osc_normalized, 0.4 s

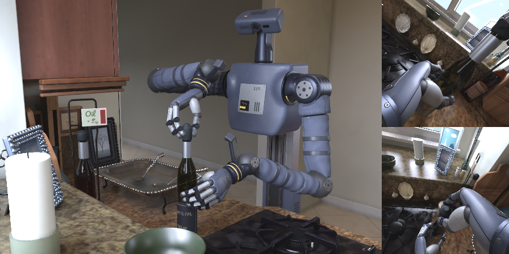R 586 145 321, 20 39 -90, 94 -32 7, 21, tips 15 29 124, 22 64 125, 4 66 125, -12 59 122, -28 61 109. L 589 142 149, 68 -65 -34, -69 -72 0, 49, tips 15 -14 124, 21 -78 125, 4 -79 125, -13 -79 121, -27 -75 109. Camera 1256 886 519, -67 -72 -18, -73 68 0

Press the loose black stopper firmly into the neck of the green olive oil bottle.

[-0.002, -0.004, -0.007, 0.000, 0.000, 0.000, 0.46, -0.014, -0.203, 0.071, 0.015, 0.129, 0.040, -0.005, 0.097, 0.028, 0.000, 0.023, 0.000, 0.000, 0.022, 0.000, -0.001, 0.004, 0.001, 0.000, 0.000, 0.000, -0.12, -0.006, 0.191, 0.036, 0.004, -0.105, 0.016, -0.005, -0.074, 0.010, -0.001, -0.048, 0.005, 0.000, -0.025, 0.000]
